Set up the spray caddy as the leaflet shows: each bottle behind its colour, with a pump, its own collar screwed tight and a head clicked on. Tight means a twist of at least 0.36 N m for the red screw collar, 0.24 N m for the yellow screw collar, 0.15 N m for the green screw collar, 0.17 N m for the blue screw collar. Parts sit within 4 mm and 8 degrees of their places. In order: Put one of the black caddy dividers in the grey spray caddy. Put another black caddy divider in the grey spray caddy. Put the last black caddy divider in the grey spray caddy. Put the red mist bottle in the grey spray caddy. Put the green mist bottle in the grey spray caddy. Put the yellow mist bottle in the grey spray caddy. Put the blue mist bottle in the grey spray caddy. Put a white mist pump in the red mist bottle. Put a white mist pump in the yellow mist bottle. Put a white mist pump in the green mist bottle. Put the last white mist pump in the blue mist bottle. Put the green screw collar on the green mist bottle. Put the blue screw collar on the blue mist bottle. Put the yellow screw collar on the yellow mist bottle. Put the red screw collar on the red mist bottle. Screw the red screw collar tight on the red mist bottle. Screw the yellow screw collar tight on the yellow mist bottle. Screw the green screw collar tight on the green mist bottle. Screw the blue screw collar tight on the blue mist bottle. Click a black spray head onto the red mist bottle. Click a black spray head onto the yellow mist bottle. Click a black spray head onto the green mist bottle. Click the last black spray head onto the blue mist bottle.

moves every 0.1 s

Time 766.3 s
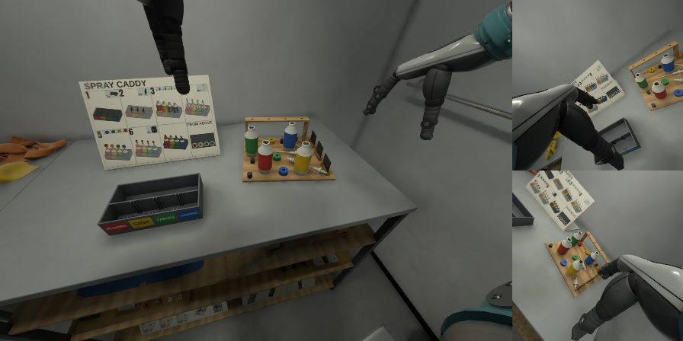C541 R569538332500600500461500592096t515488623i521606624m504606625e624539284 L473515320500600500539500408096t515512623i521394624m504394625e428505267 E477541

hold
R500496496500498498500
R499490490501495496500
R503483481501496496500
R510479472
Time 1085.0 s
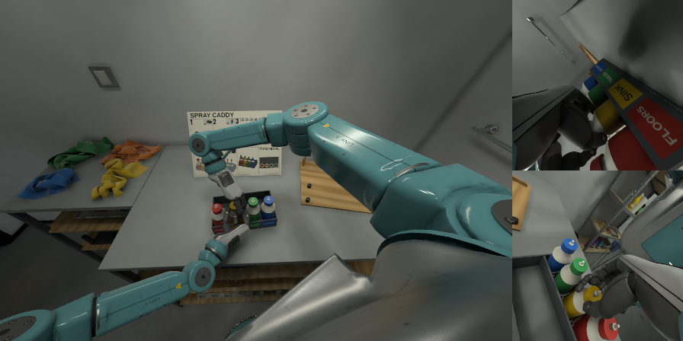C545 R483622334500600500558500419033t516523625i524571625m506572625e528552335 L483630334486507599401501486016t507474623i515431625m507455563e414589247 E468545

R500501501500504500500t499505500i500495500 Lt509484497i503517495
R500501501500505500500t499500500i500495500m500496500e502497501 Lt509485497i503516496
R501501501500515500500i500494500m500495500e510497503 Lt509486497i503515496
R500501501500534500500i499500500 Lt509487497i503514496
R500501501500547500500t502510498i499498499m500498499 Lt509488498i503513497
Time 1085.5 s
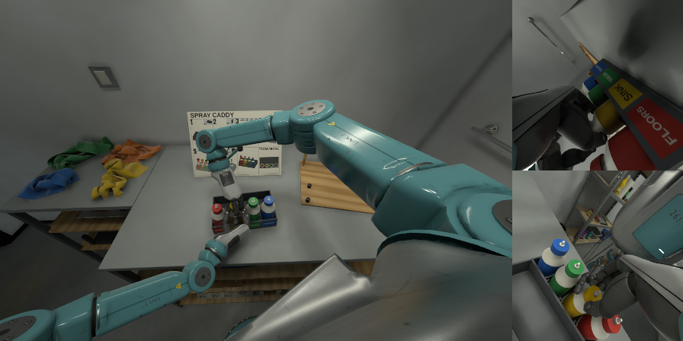C545 R483622334501600501542500409028t514523625i525565626m506567625e533551337 L483630334486507599401501486016t507475623i514431625m507455563e414589248 E468545

R500500502500551500500t503518496i499495498m500497498e543499507
R500500502500551501500t503522494i499491497m500493497 Lt509487497i503514496
R500500501500551501500m500492497
R500500501500552501500i498490498m500491497e546493500
R500500501500552501500t503518495 Lt509485497i503516496
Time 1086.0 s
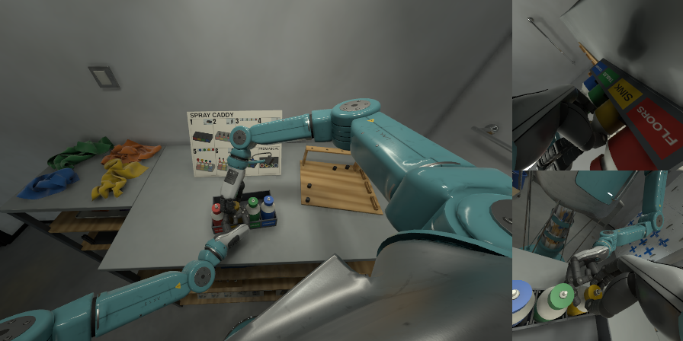C545 R483622334501600501443501418024t514527624i524566625m507568625e557550339 L483630334486507599401501486016t507475623i515432625m507455563e414589247 E468545

R500500502500547501500i498490497 Lt509481496i503519495
R500500502500540501500e523483497 Lt509480495i504520494
R500500503500534501500 Li504519494
R500500503501531501500e506477499 Lt509484497i503516495
R500500502501528500500e499475500 Lt509486497i503515496
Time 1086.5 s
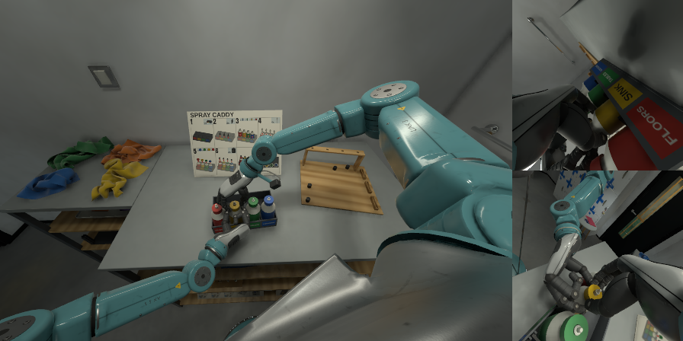C545 R483622334501600500403501478024t515528624i524566625m507568625e569541337 L483630334486507599401501486016t507475623i515432625m507455563e414589248 E468545

R500500502500525500500 Lt509487498i503513497
R500500502500523500500 Lt508488498
R501500502500525500500 Li502512497
R501500502501533500500 Lt508489498i502511497
R500500503501541500500m499490496 Lt508491499i502510498
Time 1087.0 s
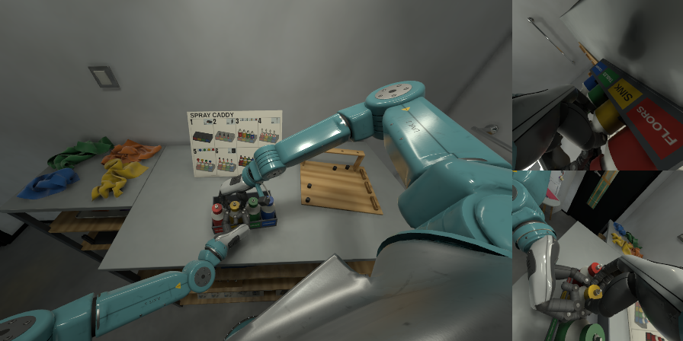C545 R483622333501600499402501520024t515528624i524566625m507568625e572544336 L483630334486507599401501486016t507475623i514431625m507455563e414589247 E468545

R500500503501546500500e489523501
R501500503502550500500 Lt508490498i502511497
R501500503502552500500e464520504
R501500503501552500500 Lt508491499i502510498
R501500503501552500500e455516501 Lt508490498i502512497
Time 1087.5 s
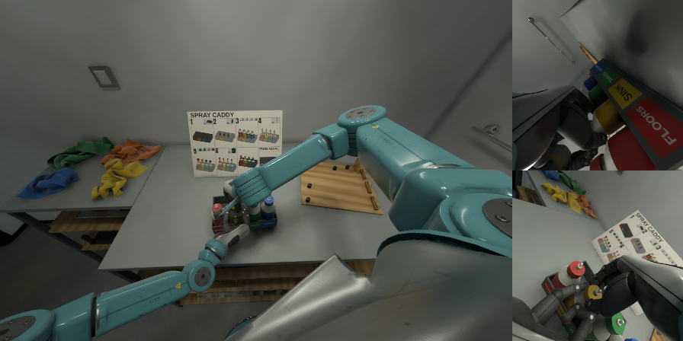C545 R482622334500600499463501593023t514528624i524565625m507568625e558556338 L483630334486507599401501486016t507475623i514431625m507455563e414589248 E468545

R502500503501551499500 Lt509486497i503515496
R503500502501537498500t507517495i498492498 L499512497498500501500t509487497
R503500502501517498500 Lt509488498i503514497
Rt513518495i498495498m499489496
hold
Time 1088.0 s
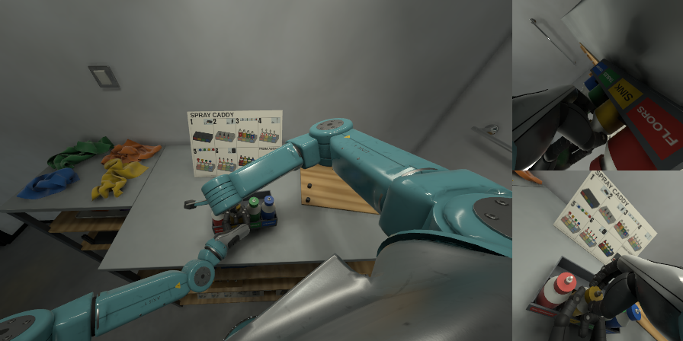C545 R482622334500600501513499599022t508528624i525562625m507568625e545561336 L483630334487507599401501487016t507474623i514431625m507455563e414588248 E468545

Rt513517496i498495499 Lt507490498i502512497
Rt505507499i499498500m499495499 L499508497t503495499i501505499
R504499502t499500500i500499500m499500500 L499503497t500501500i500499500e497497501
R504491502t499499500i500501500m500501500 L499499497
R503480501t500499500i500502500m500502500e502485504 L499497498t500502500i500499500
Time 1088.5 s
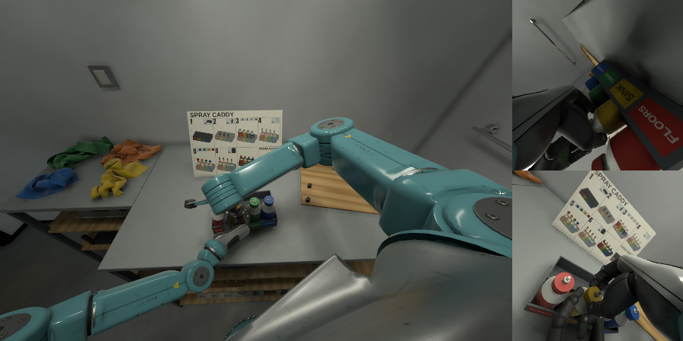C545 R483621334501600501514499599026t508525624i525563625m507569625e545560336 L483629333487509599401501487018t507475623i514428625m507455563e413587248 E468545

R512477502500500500500t500499500i500502500m500503500e510476506 L499496499t501503500i500499500
R526483503t502496500i500507500m500506500e525478505 L499495500t500503500i500498500
R532491505t504492500i500511500m500508500 Lt500503500
R529496505t505493500i499510500m500505500 Lt501502500m500500502
R518500503499485500500t504496500m500501500 Lt505502501i501499500m500501506
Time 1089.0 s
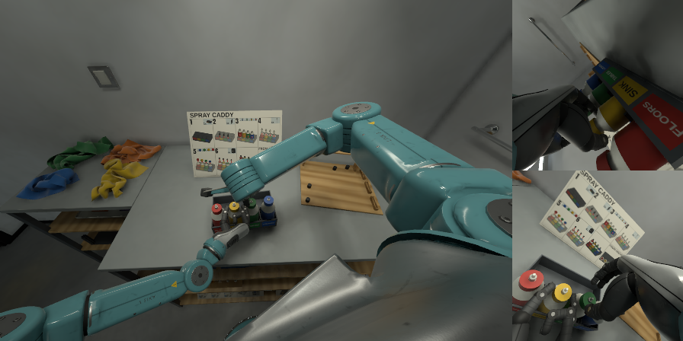C545 R495613336500600501514499599041t512519624i525573625m507577625e557552338 L483628333486509599401500486022t507479623i514427625m507455563e412586248 E468545

R506501501499464500500t503498500 L500500499t506502501
R502500500500452499500 L502499491t506501501m500500506
R501500500500449500500t501500500 L504498479m500500506
R500500500500448500500 L514499475
R500500500499448500500 L528499480t501500500
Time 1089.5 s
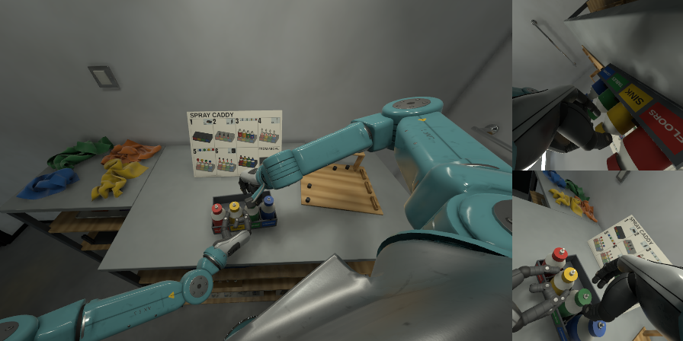C545 R497613336501600500437501577043t515518624i524576625m507576625e582547332 L485627326486509599401500486024t514480624i515426625m507456573e411588245 E468545

R500500500499453500500 L533499489e519509506
R500500501499459501500e513487494 L527500496e518506508
R499500501499462501500 L520501500e516504506
R499499501500465501500 L512500500
R499500501500467501500
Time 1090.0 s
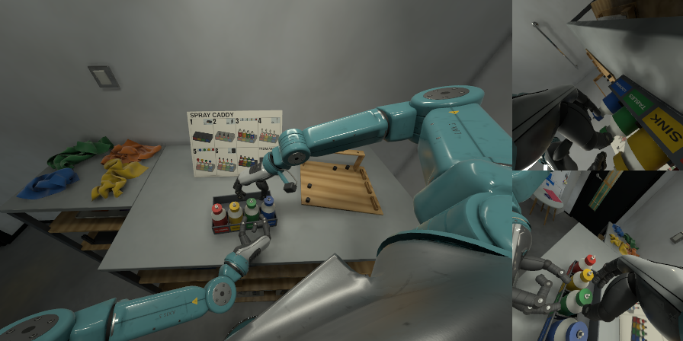C545 R497613336501600500402501517043t515518624i524576625m507576625e588541329 L498627323486509599401500486024t515480624i515426625m507456574e420591248 E468545

R500501501500467500500
R499500501500463500500e486511507
R499500500499458500500
R499500499499465500500
R499499499500482501500
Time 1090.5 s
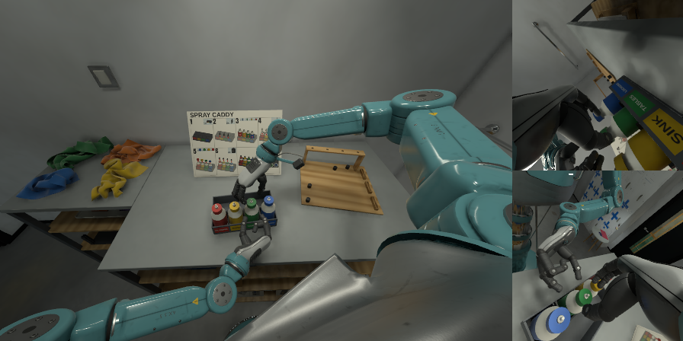C545 R497613336501600500415501448043t515518624i524576625m507576625e581544333 L499627323486509599401500486024t515480624i515426625m507456574e419591248 E468545

hold
hold
hold
R500506500 L499501510
R500511500 L497501518
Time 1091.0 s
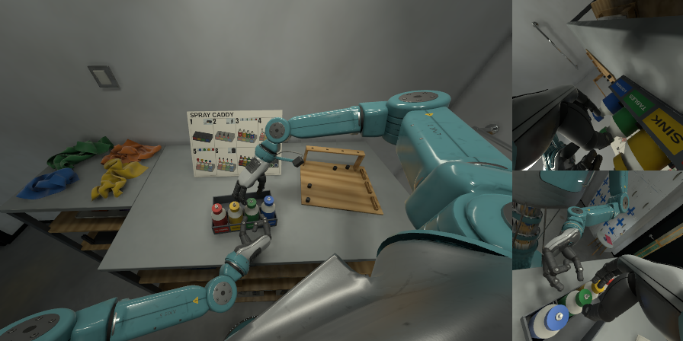C545 R497613336500600500417500444043t515518624i524576625m507576625e580545333 L499627323486509599401500486024t515480624i515426625m507456574e420591248 E468545

R501514500 L497501522
R501513499500501500500 L497501521
R500513499 L497501517
R500511499 L498502512t501497500i500503500
R500507500 L499503507t501495500i500505500
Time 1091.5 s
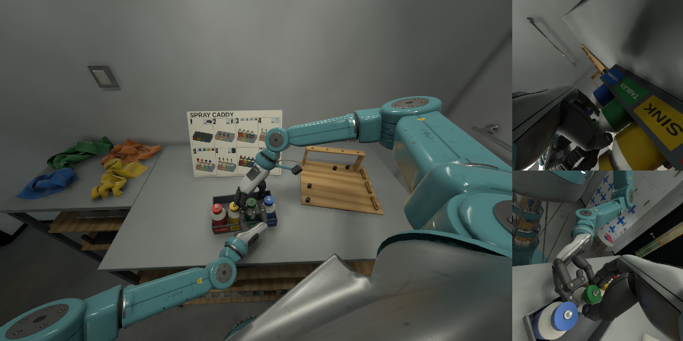C545 R497620336500600500417500445043t515518624i524576625m507576625e579548333 L497627334486509599401500486024t515480624i515426625m507456574e423590251 E468545

L500505502i500505500
L500507499i500504499e504501501
L500509499t502487497i502513497m500500498
L500511500t505476493i504523493m500500497
L500514499t507471490i505528490
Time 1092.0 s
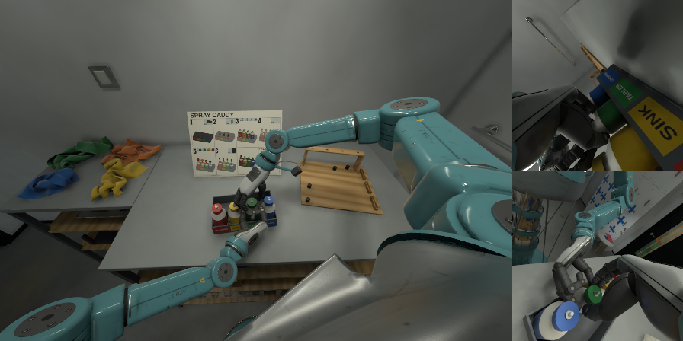C545 R497621336500600500417500445043t515518624i524576625m507576625e579548334 L497630336486507599401500486017t511476624i515431625m507456572e425591252 E468545

Lt506473491i504526490m500500497
R500501501 Lt506475493i504524492m500500497
L499513498t507478494i504522493m500500497
Lt507480495i504520494m500500497
Lt507483496i503517496m500500497
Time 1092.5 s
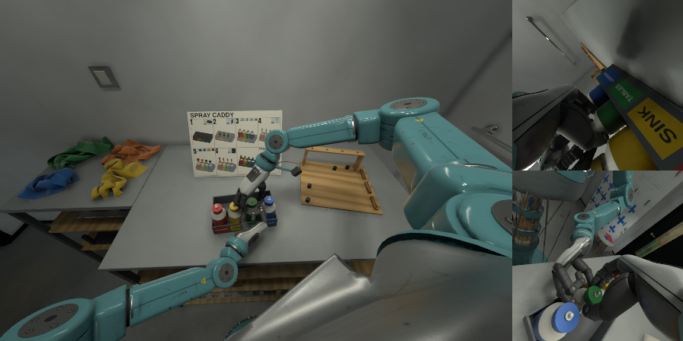C545 R497621336500600500417500445043t515518624i524576625m507576625e579548334 L497630336486507599401502486017t510476624i514431625m507456568e425591252 E468545

Lt507485496i503514496m500500497
R500500502 Lt506487497i502513497m500500497
Lt506489498i502512497
R500500502 Lt507486497i503515496m500499498
R500500502 Lt507481496i504519495
Lt507480495i504519494
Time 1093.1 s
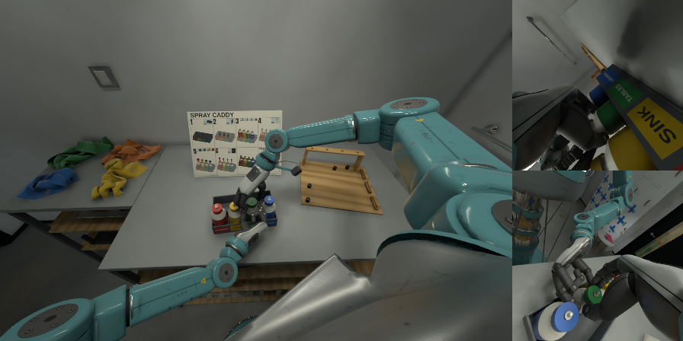C545 R497621336500600500417500445043t515518624i524576625m507576625e579548334 L497630336486507599401502486018t510476624i514431625m507455563e425591252 E468545

Li504520494
hold
R501501502
R501502502t501505500i500496500m499495500
R501502502499502499500
R500501501499503500500i500496500m500495500
R500500501500503500500t500504500i500496500m500495500
